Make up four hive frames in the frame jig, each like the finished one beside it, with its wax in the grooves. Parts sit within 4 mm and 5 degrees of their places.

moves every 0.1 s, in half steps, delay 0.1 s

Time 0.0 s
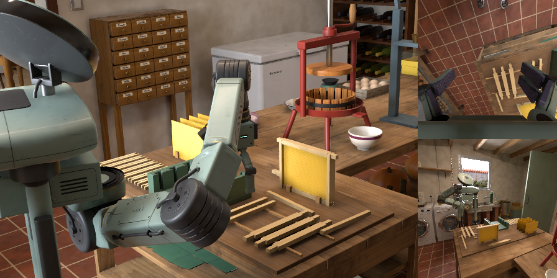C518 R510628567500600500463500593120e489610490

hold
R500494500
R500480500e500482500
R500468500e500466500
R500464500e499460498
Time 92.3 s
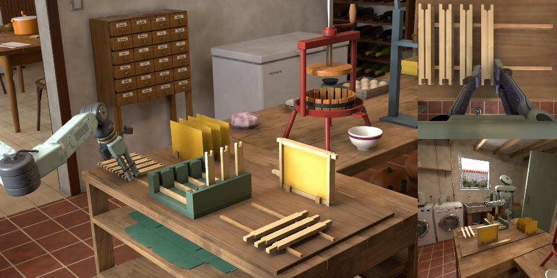C518 R427678722533591526562500422023e369639625

R499488502
R500472500
R510450493494496502500
R521432487486490502500
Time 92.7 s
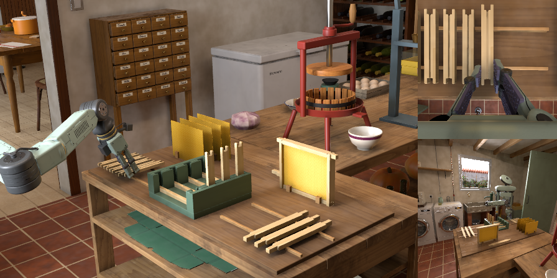C518 R427672721533591525563499422023e369635625

R537418478474482504500e533424534
R553414467461474504500e539414546
R558422457458470505500
R563426445455468503500
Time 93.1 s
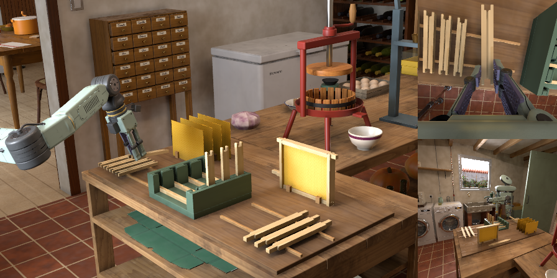C518 R437655714526596508576484437023e377618634

R564436436455470503500
R566442429455470503500
R566450423455468503500
R566454417454468501500
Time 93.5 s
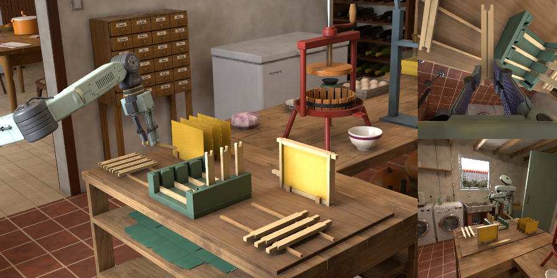C518 R451642700524596482589471464023e380604643

R568454408454470501500
R567456406454470501500
R565458407455468503500
R564460409455468503500
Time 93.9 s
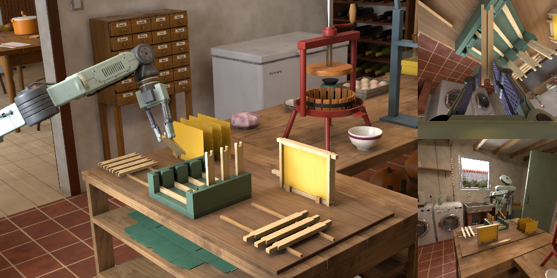C518 R463633682527588461594467492023e380598647

R559466413454468501500
R555468414453468502500e494488500
R546472425454468501500e496506489
R536478434455468503500e492512480
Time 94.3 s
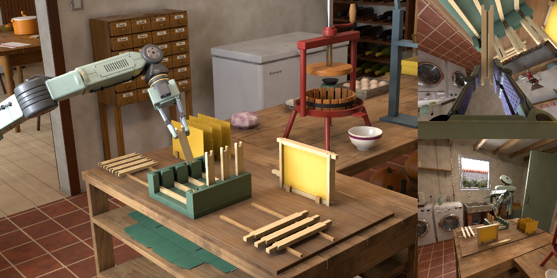C518 R476625662537571440593475528023e379594649

R527486446457470503500e489518472
R519490454459472502500e486518469
R514498462463474503500e488524466
R510504470468476504500e486522467
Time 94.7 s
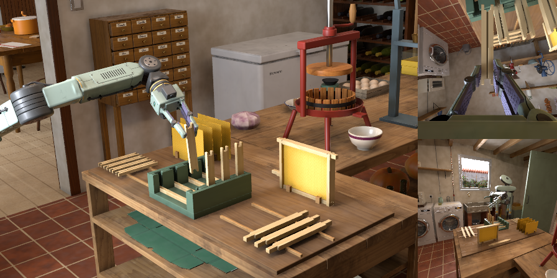C518 R480622653548554431586488550023e377597645

R508516477473482502500
R503528482482486501500
R502532493490492501500
R501528498
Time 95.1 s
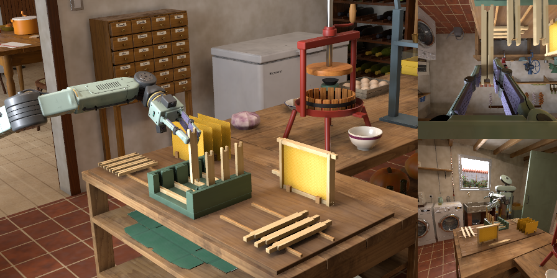C518 R482627648556543429579499562023e374601639

R500516500
R500508500
hold
hold
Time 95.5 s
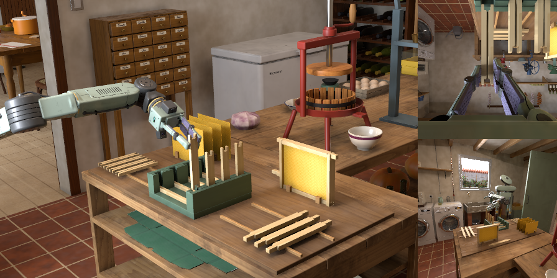C518 R482630648556543429579500562023e375601638

hold
R499502502
R499504504
R501506504
R501508502
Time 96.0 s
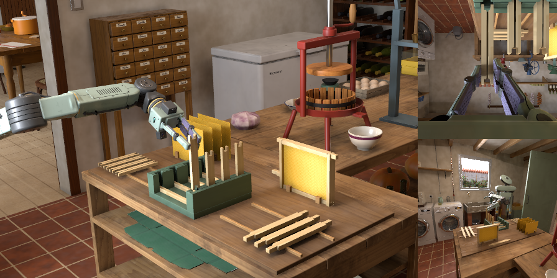C518 R482630649556543429579500562023e375602639

R500510500
R500510500
R500508500500498500500
R500508500
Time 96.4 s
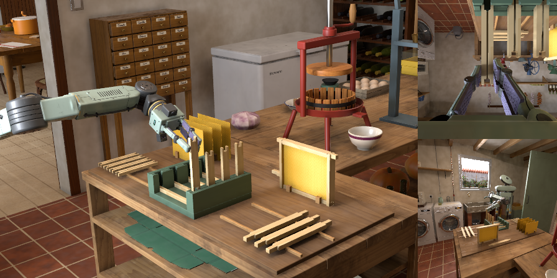C518 R482632649556542429578500562023e375602638

hold
R502502499
hold
hold
R500510500
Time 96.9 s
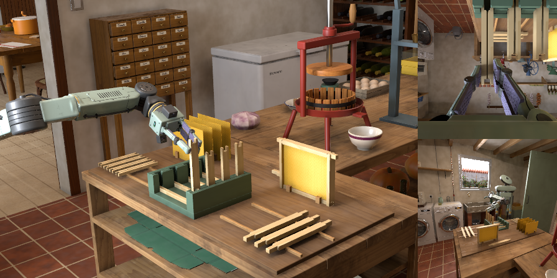C518 R482633649556543429578500562023e375603638

R500520500
R500534500
R499544502
R499544502
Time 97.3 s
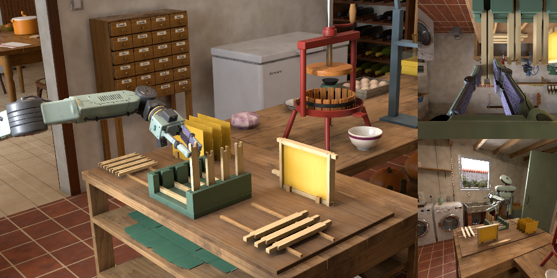C518 R482637649557542429578499562023e375604638

R500538500
R500526500e506520498
R500518500
R500510500
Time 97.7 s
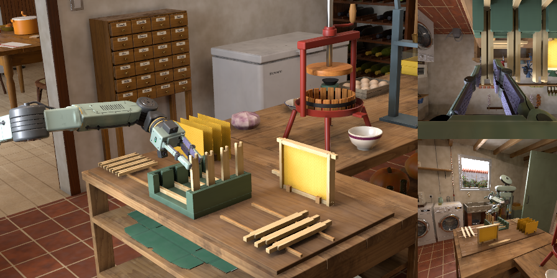C518 R482645649557542429578500562023e376608637

hold
hold
R500500500
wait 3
R500500500500500500514
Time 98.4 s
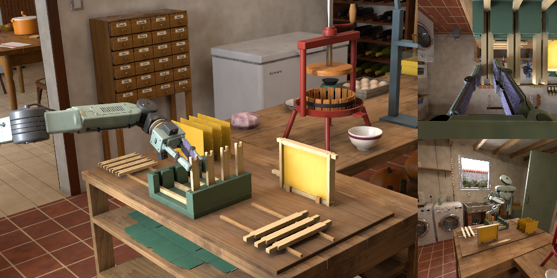C518 R482646649557542429578499562023e376609637

R500500500500500500506
hold
R500500500
R500496500
